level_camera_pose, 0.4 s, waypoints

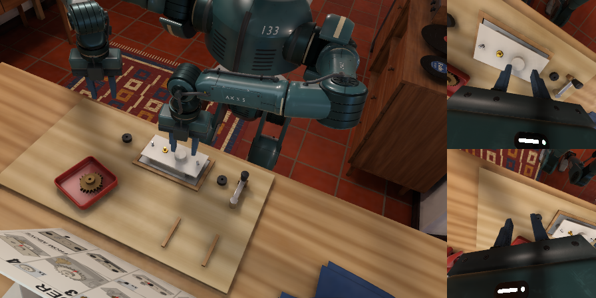R -245 602 657, 0 100 0, 99 0 15, 37. L -29 647 528, 0 100 0, 99 0 -16, 40. Base. Camera 737, 8 77 63, 99 -11 0
R439651414500600500599500515037 L493662382500600500599500484040 B500500500

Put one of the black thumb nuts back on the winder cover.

L504661377500600500596500529040
